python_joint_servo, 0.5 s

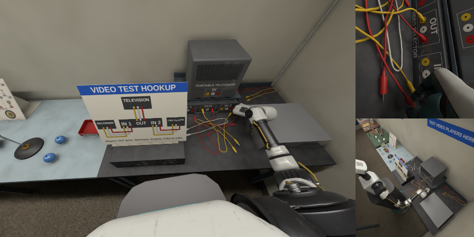R joints 8 42 88 52 -50 -58, 510 -489 33, 34 -37 -86, 73 68 -1, 2, tips 16 35 124, 16 59 125, 7 44 68, -10 41 60, -21 40 55. Torso joints 368. Base. Head -9 52. Camera 77 -17 661, 59 -9 -80, -15 -99 0
arm.servo_j([0.135, 0.741, 1.534, 0.906, -0.864, -1.013])
arm.gripper.move(0.002)
arm.move_thumb(0.016, 0.035, 0.124)
arm.move_index(0.016, 0.059, 0.125)
arm.move_middle(0.007, 0.044, 0.068)
arm.move_ring(-0.010, 0.041, 0.060)
arm.move_little(-0.021, 0.040, 0.055)
torso.move(0.368)
base.move(0.000, 0.000, 0.000)
head.move(-0.151, 0.900)

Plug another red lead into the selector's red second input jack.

arm.servo_j([0.198, 0.797, 1.479, 1.199, -0.999, -1.434])
arm.gripper.move(0.000)
arm.move_thumb(0.016, 0.037, 0.123)
arm.move_index(0.016, 0.056, 0.124)
arm.move_little(-0.021, 0.040, 0.054)
